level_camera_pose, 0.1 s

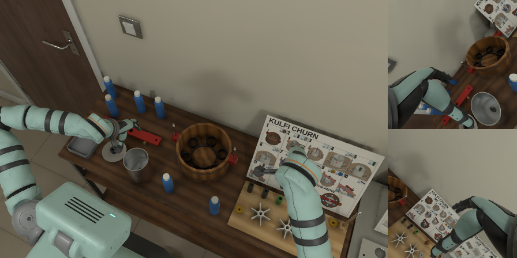R 215 828 360, 0 100 0, 43 0 90, 81, tips 13 -10 103, 18 89 104, 3 89 105. L -263 1047 578, -4 100 -5, -55 -6 -84, 81, tips 13 10 103, 18 -89 104, 3 -90 105. Base. Camera 1352, -3 86 50, 100 4 0
R554707340500600500543500590081t500500500i500500500m500500500 L434762395496600495445494416081t500500500i500500500m500500500 B500500500

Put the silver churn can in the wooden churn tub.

L433774395496600495443493418081
